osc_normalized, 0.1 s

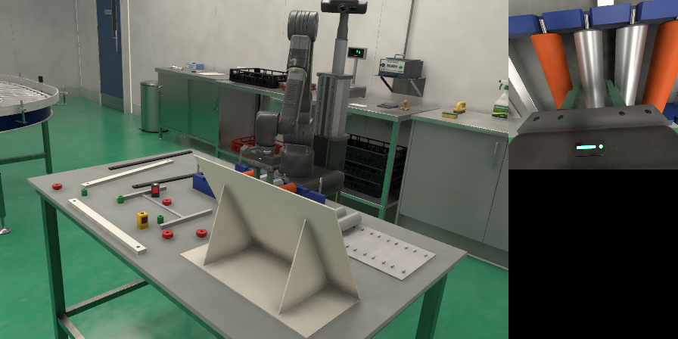R 398 130 55, 0 0 -100, 0 -100 0, 47. Base. Camera 1420 1067 569, -69 -66 -31, -71 71 6

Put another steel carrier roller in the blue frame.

[-0.003, 0.021, 0.075, 0.000, 0.000, 0.000, 0.14, 0.000, 0.000, 0.000]
